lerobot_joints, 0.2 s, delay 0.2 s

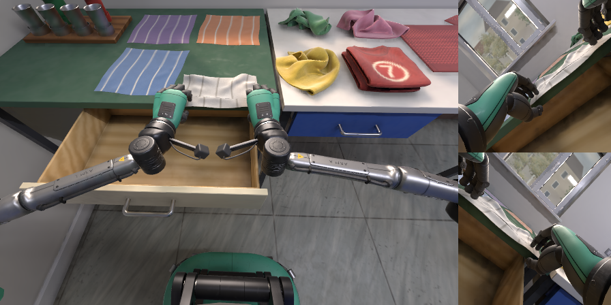R joints 69 41 -86 118 -27 -72 86, 583 -46 783, 71 0 -71, 70 15 70, 26, tips 15 27 124, 21 67 125, 4 67 125, -12 68 122, -28 70 109. L joints 45 55 -60 124 -31 -56 81, 581 146 781, 71 1 -71, -70 14 -70, 26, tips 15 -26 124, 21 -67 125, 4 -67 125, -13 -68 122, -28 -70 109. Torso joints 134. Base. Camera 198 3 1151, 52 3 -85, 4 -100 -1
{"right_j1.pos": 68.6, "right_j2.pos": 40.8, "right_j3.pos": -85.7, "right_j4.pos": 118.2, "right_j5.pos": -27.3, "right_j6.pos": -72.1, "right_j7.pos": 86.2, "right_grip.pos": 27, "right_thumb_x.pos": 15.2, "right_thumb_y.pos": 26.6, "right_thumb_z.pos": 124.1, "right_index_x.pos": 20.9, "right_index_y.pos": 67.2, "right_index_z.pos": 125.2, "right_middle_x.pos": 4.0, "right_middle_y.pos": 67.5, "right_middle_z.pos": 125.2, "right_ring_x.pos": -12.4, "right_ring_y.pos": 67.8, "right_ring_z.pos": 121.9, "right_little_x.pos": -27.8, "right_little_y.pos": 70.4, "right_little_z.pos": 109.5, "left_j1.pos": 44.6, "left_j2.pos": 55.5, "left_j3.pos": -60.1, "left_j4.pos": 124.3, "left_j5.pos": -30.7, "left_j6.pos": -56.3, "left_j7.pos": 81.4, "left_grip.pos": 27, "left_thumb_x.pos": 15.1, "left_thumb_y.pos": -26.4, "left_thumb_z.pos": 124.0, "left_index_x.pos": 21.0, "left_index_y.pos": -67.2, "left_index_z.pos": 125.4, "left_middle_x.pos": 3.9, "left_middle_y.pos": -67.3, "left_middle_z.pos": 125.0, "left_ring_x.pos": -12.6, "left_ring_y.pos": -68.2, "left_ring_z.pos": 121.9, "left_little_x.pos": -27.9, "left_little_y.pos": -70.1, "left_little_z.pos": 109.1, "t1.pos": 133.6, "forward.pos": 0.0, "left.pos": 0.0, "turn_left.pos": 0.0}

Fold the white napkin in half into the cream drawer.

{"right_j1.pos": 68.4, "right_j2.pos": 40.8, "right_j3.pos": -85.7, "right_j4.pos": 118.0, "right_j5.pos": -27.6, "right_j6.pos": -72.0, "right_j7.pos": 86.4, "right_grip.pos": 27, "right_thumb_x.pos": 15.5, "right_thumb_y.pos": 26.5, "right_thumb_z.pos": 123.9, "right_index_x.pos": 20.9, "right_index_y.pos": 67.1, "right_index_z.pos": 125.2, "right_middle_x.pos": 4.0, "right_middle_y.pos": 67.5, "right_middle_z.pos": 125.3, "right_ring_x.pos": -12.4, "right_ring_y.pos": 68.7, "right_ring_z.pos": 121.9, "right_little_x.pos": -27.6, "right_little_y.pos": 71.1, "right_little_z.pos": 109.4, "left_j1.pos": 44.5, "left_j2.pos": 55.3, "left_j3.pos": -60.2, "left_j4.pos": 124.0, "left_j5.pos": -31.0, "left_j6.pos": -56.1, "left_j7.pos": 81.6, "left_grip.pos": 27, "left_thumb_x.pos": 15.0, "left_thumb_y.pos": -26.6, "left_thumb_z.pos": 124.0, "left_index_x.pos": 21.0, "left_index_y.pos": -67.3, "left_index_z.pos": 125.4, "left_middle_x.pos": 3.9, "left_middle_y.pos": -67.1, "left_middle_z.pos": 125.1, "left_ring_x.pos": -12.7, "left_ring_y.pos": -68.2, "left_ring_z.pos": 122.0, "left_little_x.pos": -27.8, "left_little_y.pos": -70.9, "left_little_z.pos": 109.1, "t1.pos": 133.6, "forward.pos": -0.1, "left.pos": 0.0, "turn_left.pos": 0.0}
